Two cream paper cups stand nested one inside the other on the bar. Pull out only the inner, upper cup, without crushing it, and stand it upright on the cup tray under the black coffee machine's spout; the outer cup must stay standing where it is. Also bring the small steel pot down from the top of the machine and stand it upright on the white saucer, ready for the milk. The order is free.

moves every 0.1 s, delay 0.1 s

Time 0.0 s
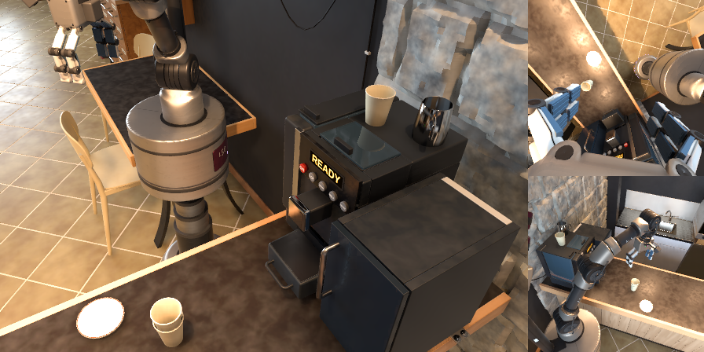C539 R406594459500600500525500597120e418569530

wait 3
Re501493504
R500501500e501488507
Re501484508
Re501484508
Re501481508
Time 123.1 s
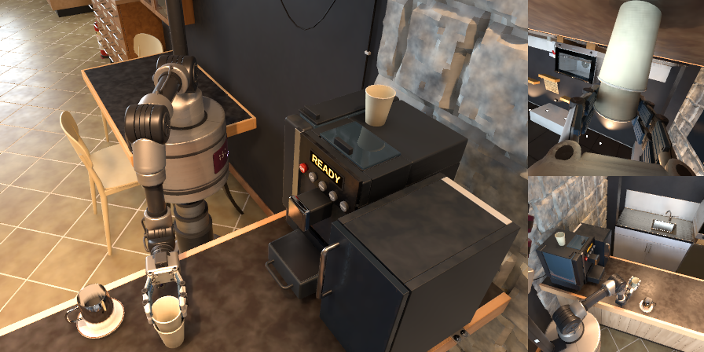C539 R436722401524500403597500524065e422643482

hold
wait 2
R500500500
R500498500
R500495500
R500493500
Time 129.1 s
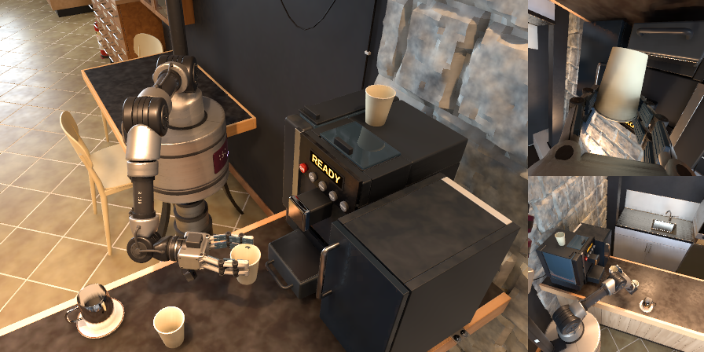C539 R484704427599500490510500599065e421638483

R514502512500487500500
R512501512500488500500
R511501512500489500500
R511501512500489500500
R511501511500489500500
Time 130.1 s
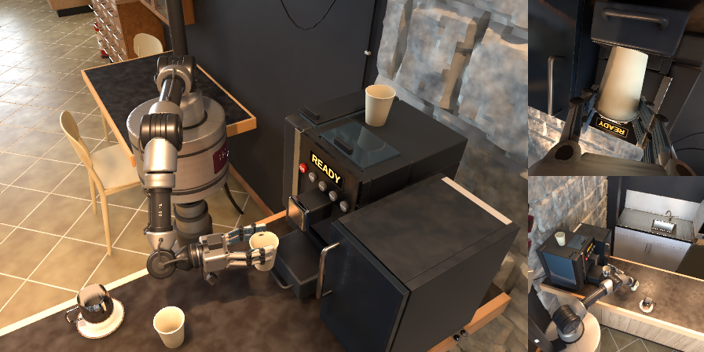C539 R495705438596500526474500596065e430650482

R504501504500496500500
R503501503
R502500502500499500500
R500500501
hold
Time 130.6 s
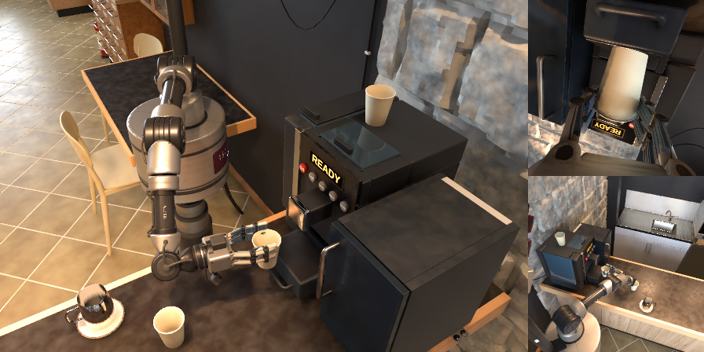C539 R496705440595500531469500595065e431652482

hold
R500500500
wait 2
R501500500
R502500501
R505500502
R508500502
R511500504
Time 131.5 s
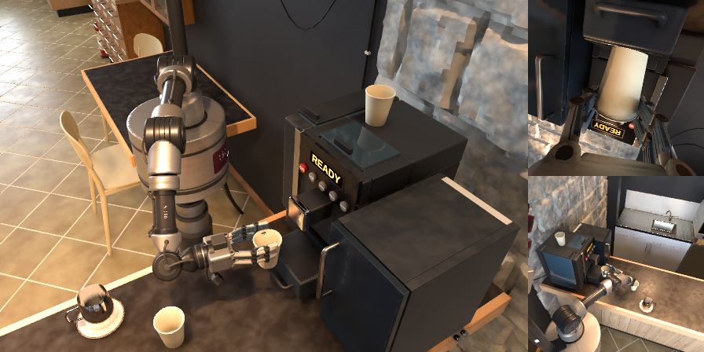C539 R497706440595500531469500595065e432652482

R513501505
R514501505
R515501505
R515500504
R515501505
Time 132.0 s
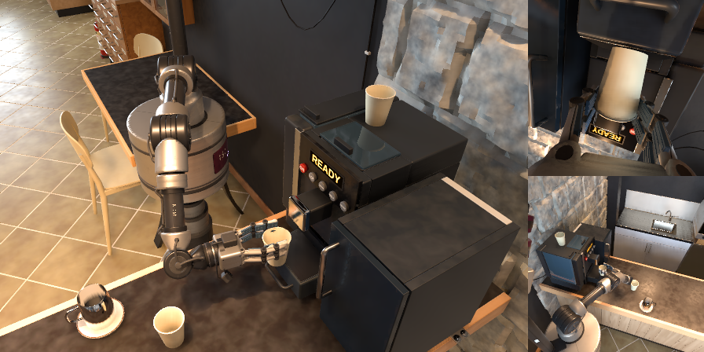C539 R503706443595500531469500595065e436651483

R514501505
R514501505
R515500505
R516500505
R515500505
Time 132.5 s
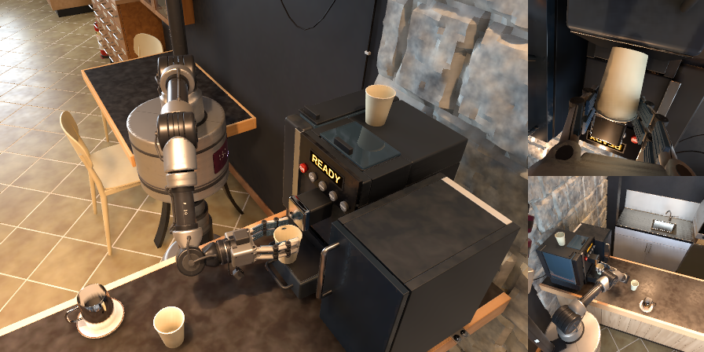C539 R510706445595500531469500595065e440649483

R513501505
R511501504
R509502502
R506503501
R502504500
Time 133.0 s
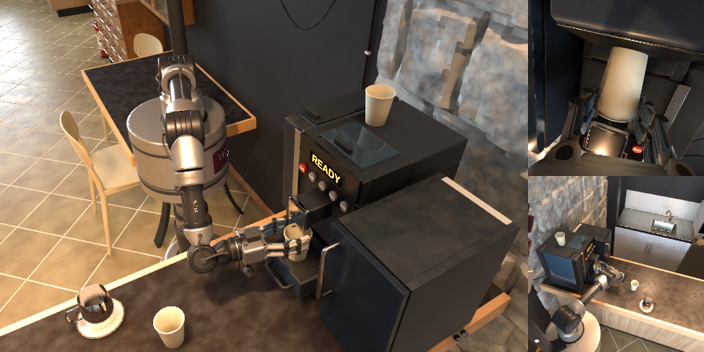C539 R517707447595500531469500595065e444649484

R500503500
R500503500
R500502501
R500502501
hold
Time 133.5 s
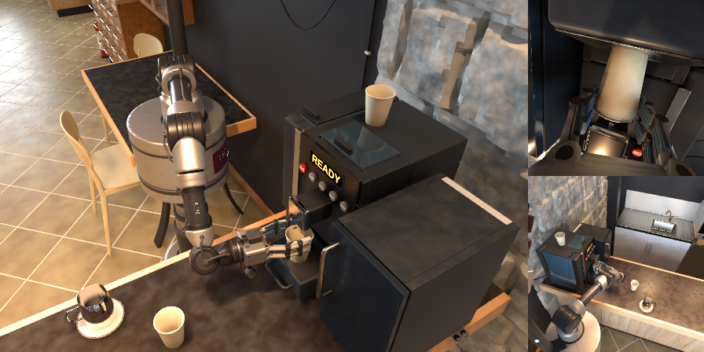C539 R518708447595500531469500595066e445650484

hold
R500500500500500500509
hold
hold
hold
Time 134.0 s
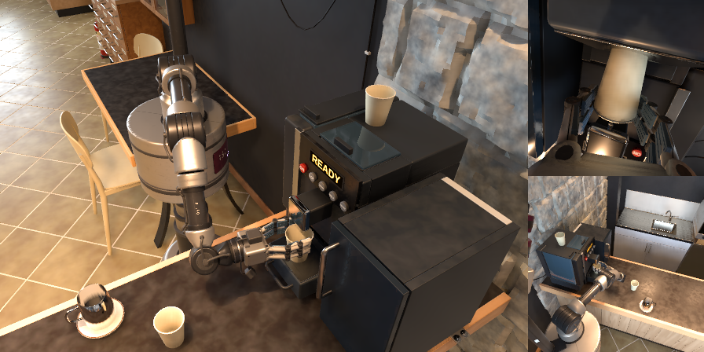C539 R518708448595500531469500595075e445650484

R500500500500499500526
hold
R500500500500500500500
hold
hold
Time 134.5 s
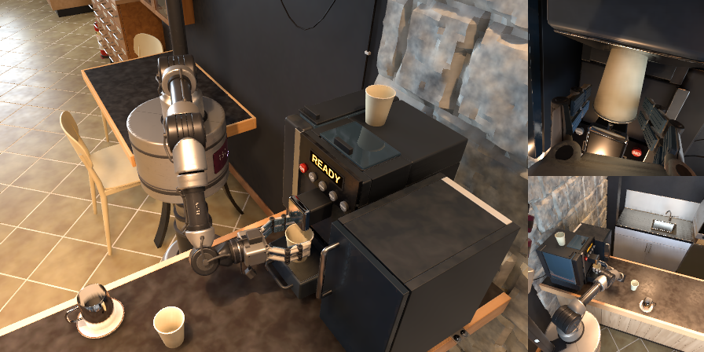C539 R518708448595500532468500595097e445651484

hold
R499500499
R498500499
R495500498
R492500498
R488499496
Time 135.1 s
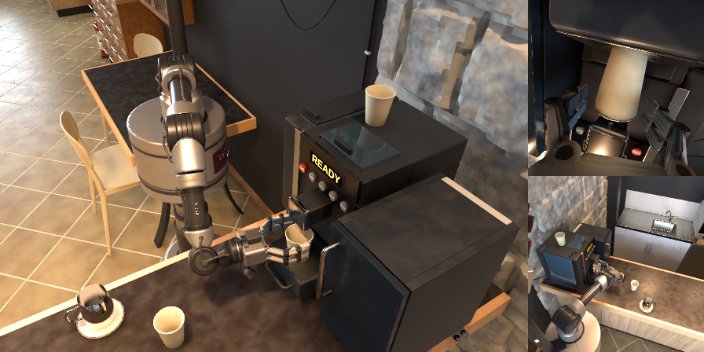C539 R517708447595500532468500595101e444651484

R484499494
R481499493
R479499494
R478498493
R478498493
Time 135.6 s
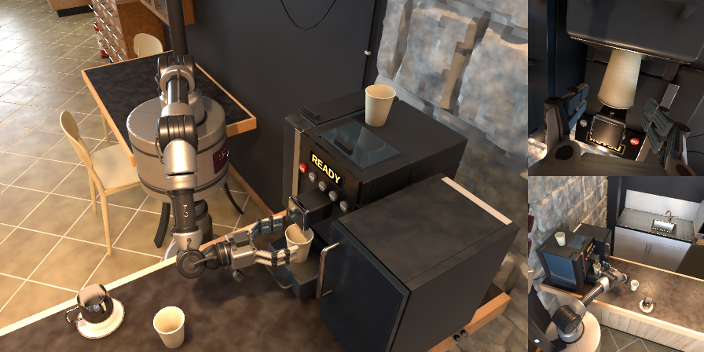C539 R509708444595500532468500595101e439652483

R479497494500501500505
R479496495
R479493495500501500510
R479492495500501500500
R481490496500502500505
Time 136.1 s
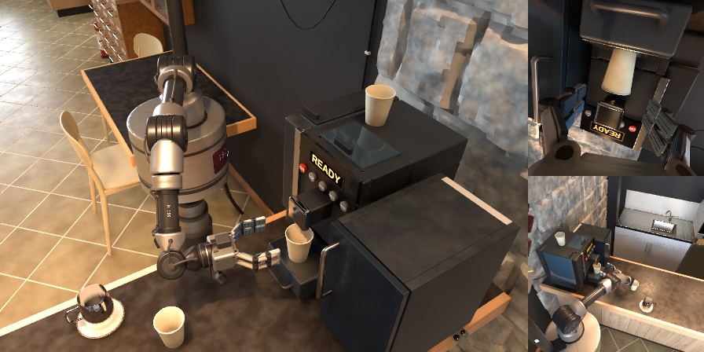C539 R498706441595500530470500595110e432651482

R483488497500503500500
R485486498500503500507
R486486499500503500500
R489487500500502500500
R492488501500502500500
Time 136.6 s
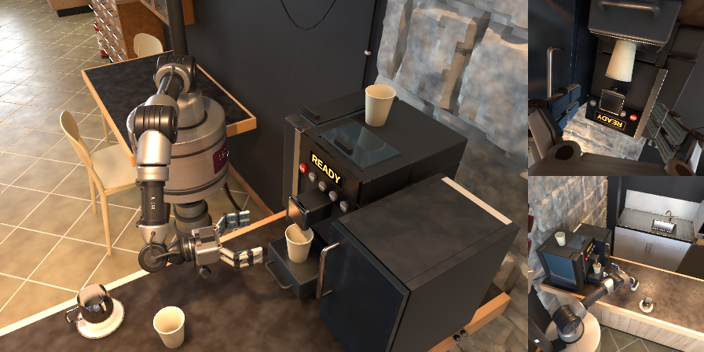C539 R489700440597500525475500597120e426643482

R495491501
R498494500
R499498500500500500500
hold
hold
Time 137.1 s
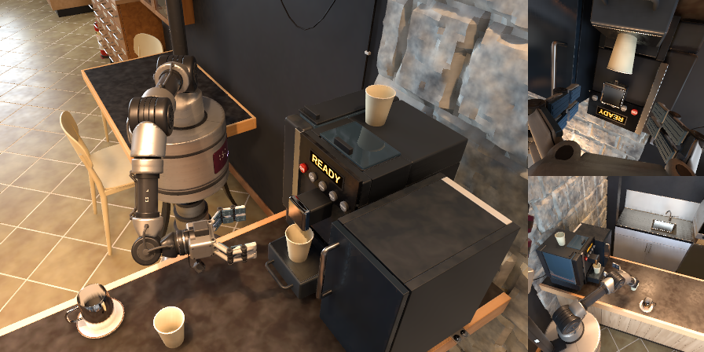C539 R487696440597500523477500597120e425638483

hold
hold
hold
hold
hold
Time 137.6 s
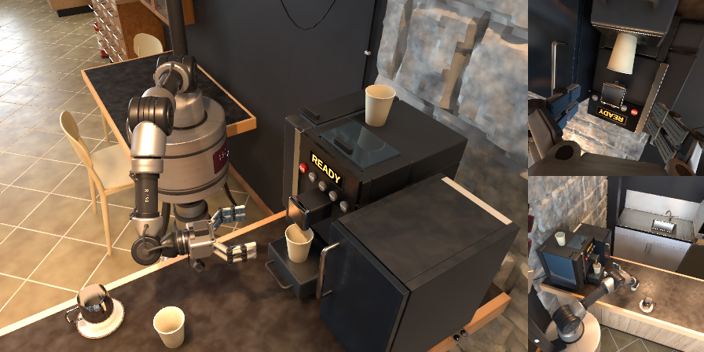C539 R487696440597500523477500597120e425638483

hold
hold
hold
hold
hold
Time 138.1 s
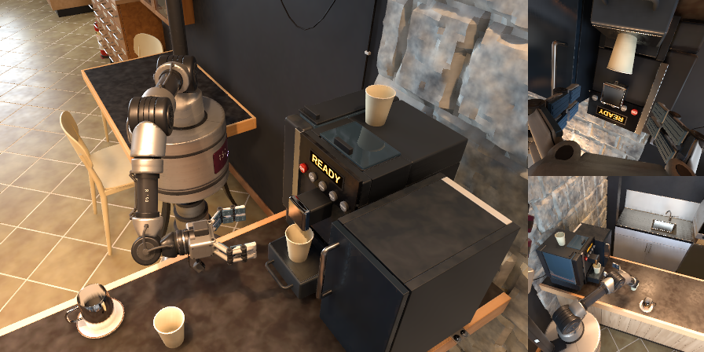C539 R487696440597500523477500597120e425638483

done
